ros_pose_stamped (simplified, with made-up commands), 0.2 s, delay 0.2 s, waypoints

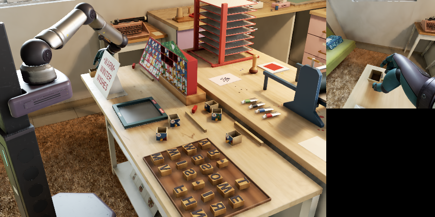R 541 395 66, -56 18 -81, 31 95 0, 38, tips 15 10 124, 15 83 125, 6 44 74, -10 40 66, -21 40 59. Base. Camera -396 -1256 788, 58 66 -49, 74 -67 -3
pose: {position: {x: 0.5406, y: 0.3951, z: 0.0665}, orientation: {x: -0.148, y: -0.939, z: -0.048, w: 0.305}}
gripper: {position: 0.0379}
thumb: {thumb_x: 0.0150, thumb_y: 0.0104, thumb_z: 0.1243}
index: {index_x: 0.0149, index_y: 0.0828, index_z: 0.1253}
middle: {middle_x: 0.0063, middle_y: 0.0437, middle_z: 0.0740}
ring: {ring_x: -0.0101, ring_y: 0.0398, ring_z: 0.0660}
little: {little_x: -0.0212, little_y: 0.0395, little_z: 0.0594}
base: {forward: 0.0000, left: 0.0000, turn_left: 0.000}

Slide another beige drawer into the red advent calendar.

pose: {position: {x: 0.5406, y: 0.3951, z: 0.0325}, orientation: {x: -0.148, y: -0.939, z: -0.047, w: 0.306}}
gripper: {position: 0.0367}
thumb: {thumb_x: 0.0149, thumb_y: 0.0102, thumb_z: 0.1243}
index: {index_x: 0.0150, index_y: 0.0824, index_z: 0.1253}
middle: {middle_x: 0.0063, middle_y: 0.0431, middle_z: 0.0735}
ring: {ring_x: -0.0102, ring_y: 0.0397, ring_z: 0.0660}
little: {little_x: -0.0209, little_y: 0.0395, little_z: 0.0594}
base: {forward: 0.0002, left: 0.0005, turn_left: 0.000}
